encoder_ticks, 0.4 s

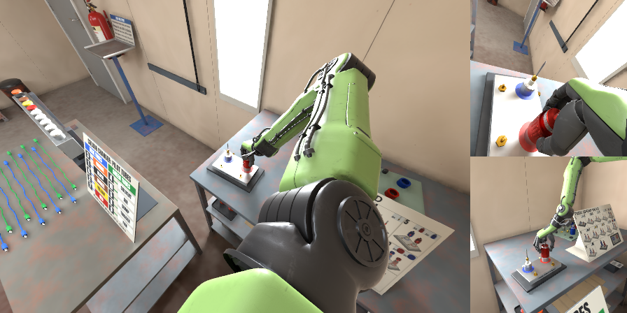R joints -61 102 103 -32 129, 373 -508 939, 0 0 -100, 85 -52 0, 40, tips 14 18 124, 24 73 126, 6 74 125, -10 42 56. Torso joints 835. Base. Head -52 50. Camera 97 -61 1585, 39 -51 -77, -79 -61 0
1353,3207,3222,1686,3513,40,14,18,124,24,73,126,6,74,125,-10,42,56,835,0,0,2048,1455,2617

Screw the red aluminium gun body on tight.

1351,3208,3222,1686,3514,54,15,12,124,24,82,125,6,81,125,-10,41,62,835,0,0,2048,1456,2617
